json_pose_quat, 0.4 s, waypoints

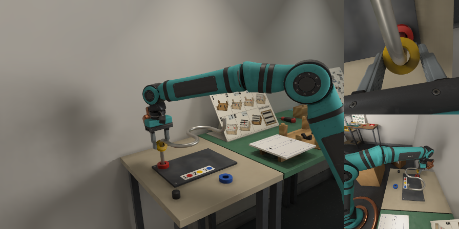R 848 32 117, -1 1 -100, 48 88 0, 50. Camera 251 832 501, 53 -81 -25, -84 -53 -9
{"arm": {"position": [0.848, 0.032, 0.117], "rotation": [0.007, -0.248, -0.969, -0.001], "gripper": 0.050}}

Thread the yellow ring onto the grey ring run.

{"arm": {"position": [0.852, 0.031, 0.066], "rotation": [0.219, -0.242, -0.943, -0.055], "gripper": 0.047}}
